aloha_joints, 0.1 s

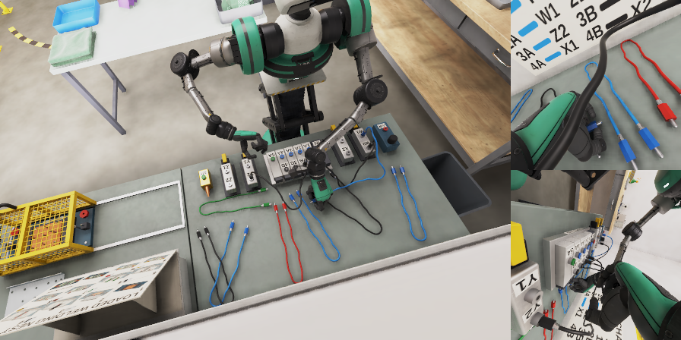R joints -52 54 39 132 -58 43 37, 371 -263 141, 86 23 -46, -26 97 0, 11, tips 18 29 106, 17 65 107, 7 43 74, -10 40 66, -21 39 59. L joints 65 3 -83 67 25 -67 88, 570 -99 1, 4 -17 -98, -98 -20 0, 11, tips 18 -28 107, 17 -66 108, 6 -43 74, -10 -41 66, -21 -39 59. Torso joints 284. Base. Camera 863 -331 992, -46 4 -89, 25 96 -9
[1.142, 0.056, -1.452, 1.171, 0.428, -1.178, 1.540, 0.11, 0.018, -0.028, 0.107, 0.017, -0.066, 0.108, 0.006, -0.043, 0.074, -0.010, -0.041, 0.066, -0.021, -0.039, 0.059, -0.904, 0.941, 0.679, 2.301, -1.007, 0.747, 0.639, 0.11, 0.018, 0.029, 0.106, 0.017, 0.065, 0.107, 0.007, 0.043, 0.074, -0.010, 0.040, 0.066, -0.021, 0.039, 0.059, 0.284, 0.000, 0.000, 0.000]

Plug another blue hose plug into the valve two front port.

[1.140, 0.079, -1.453, 1.195, 0.429, -1.178, 1.542, 0.11, 0.018, -0.029, 0.107, 0.017, -0.065, 0.108, 0.006, -0.044, 0.074, -0.010, -0.041, 0.066, -0.021, -0.039, 0.059, -0.904, 0.941, 0.678, 2.301, -1.007, 0.747, 0.639, 0.11, 0.018, 0.028, 0.106, 0.017, 0.065, 0.107, 0.006, 0.043, 0.074, -0.010, 0.040, 0.065, -0.020, 0.039, 0.059, 0.284, 0.000, 0.000, 0.000]
